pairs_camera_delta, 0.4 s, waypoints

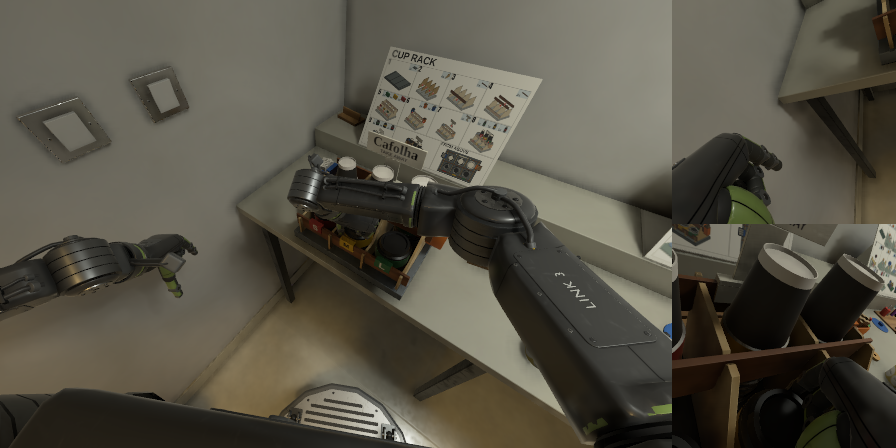R 57 13 652, 3 51 86, 99 -12 3, 49, tips 15 5 124, 16 92 127, 6 45 63, -10 43 56, -22 42 51. L -333 103 569, 0 64 77, 3 77 -64, 61, tips 15 5 125, 15 -99 126, 6 -43 74, -10 -40 66, -21 -39 60. Base. Head 8 50. Camera 600, 0 -64 -77

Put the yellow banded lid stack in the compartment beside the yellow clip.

R: position x=+1 y=+0 z=+0 rotation rx=+0.2 ry=+0.0 rz=+0.0 grip=+6 thumb thumb_x=+0 thumb_y=-4 thumb_z=+0 index index_x=+1 index_y=+3 index_z=+0 middle middle_x=+0 middle_y=+0 middle_z=+0 ring ring_x=+0 ring_y=+0 ring_z=+0 little little_x=+0 little_y=+0 little_z=+0 | L: position x=+0 y=+0 z=+1 rotation rx=+0.0 ry=-0.1 rz=-0.3 grip=-1 thumb thumb_x=+0 thumb_y=+0 thumb_z=+0 middle middle_x=+0 middle_y=+0 middle_z=+0 little little_x=+0 little_y=+0 little_z=-1 | base forward=+0 left=+0 turn_left=+0.1
